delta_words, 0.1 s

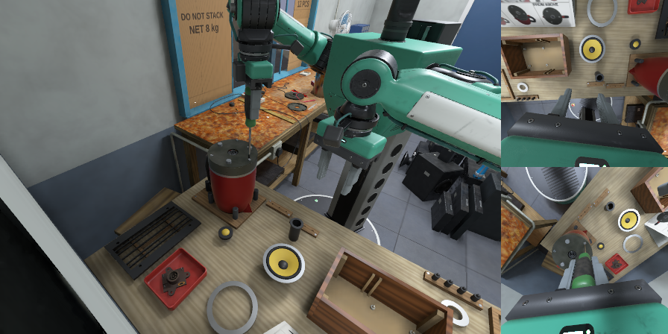R 12 232 531, 0 100 0, 29 0 -96, 29. L 186 305 360, 0 100 0, -63 0 78, 50. Base. Camera 602, 2 61 79, 100 -4 0

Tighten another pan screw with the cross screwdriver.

R down 1 away 1 ccw 26 close 29 L right 0 B500500500
